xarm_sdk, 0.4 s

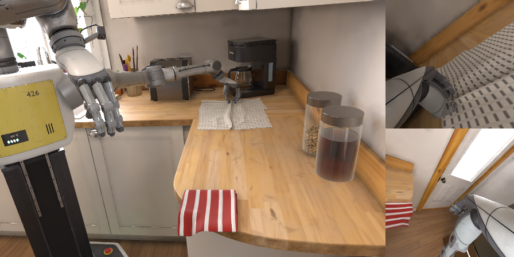R 594 98 307, 0 0 -100, 100 0 0, 104, tips 9 -10 133, 25 112 135, 7 113 135, -11 113 131. L 56 1017 16, 1 0 -100, -60 -80 0, 17, tips 16 -35 133, 24 -68 134, 6 -69 135, -11 -65 131. Camera 1133 -75 492, -74 55 -38, 62 78 -7
right.set_servo_cartesian([594.0, 97.8, 307.3, -179.9, 0.1, 90.1])
right.set_gripper_position(850)
right.move_thumb(8.8, -9.9, 133.1)
right.move_index(24.9, 112.2, 134.9)
right.move_middle(6.5, 112.7, 135.4)
right.move_ring(-11.4, 113.1, 131.4)
left.set_servo_cartesian([56.1, 1016.5, 16.1, -179.9, -0.3, -36.9])
left.set_gripper_position(140)
left.move_thumb(16.0, -34.8, 133.4)
left.move_index(24.2, -67.7, 134.5)
left.move_middle(6.4, -68.6, 134.6)
left.move_ring(-11.2, -65.2, 131.0)

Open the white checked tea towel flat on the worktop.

right.set_servo_cartesian([593.9, 98.3, 307.4, -179.9, 0.0, 90.1])
left.set_servo_cartesian([52.1, 1019.3, 13.6, -180.0, 0.3, -36.7])
left.set_gripper_position(163)
left.move_thumb(15.9, -33.3, 133.6)
left.move_index(25.1, -68.5, 135.4)
left.move_middle(6.4, -69.4, 135.2)
left.move_ring(-11.2, -63.7, 131.0)
